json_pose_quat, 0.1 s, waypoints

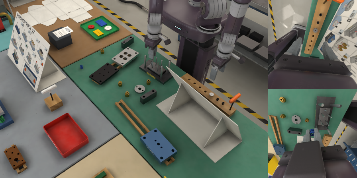R 308 53 1038, 1 0 -100, -94 -33 -1, 16. L 142 360 1032, 0 0 -100, 99 10 0, 72. Base. Camera 1082 843 1974, -43 -52 -74, -78 63 0
{"right": {"position": [0.308, 0.053, 1.038], "rotation": [0.002, -0.815, 0.579, -0.003], "gripper": 0.016}, "left": {"position": [0.142, 0.360, 1.032], "rotation": [0.000, 0.669, 0.743, -0.001], "gripper": 0.072}, "base": [0.000, 0.000, 0.000]}

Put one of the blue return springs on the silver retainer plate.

{"right": {"position": [0.264, 0.062, 1.048], "rotation": [-0.001, -0.770, 0.638, 0.001], "gripper": 0.000}, "left": {"position": [0.143, 0.360, 1.032], "rotation": [-0.002, 0.671, 0.741, 0.000]}, "base": [0.001, 0.000, 0.000]}
